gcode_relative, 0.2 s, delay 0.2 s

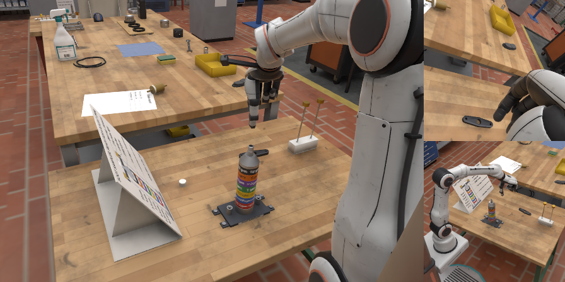R 655 -126 271, -2 0 -100, 92 -39 -2, 47, tips 21 17 176, 22 109 172, 9 62 106, -14 57 94, -30 55 84. Base. Camera -100 295 725, 78 -30 -55, -34 -94 3

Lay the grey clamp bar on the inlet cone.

G91 G1 X22.7 Y-17.5 Z-20.3 A0.0 B0.2 C4.6 S30.4
M100 (thumb) 0.4 2.6 -3.8
M100 (index) -0.8 0.0 0.2
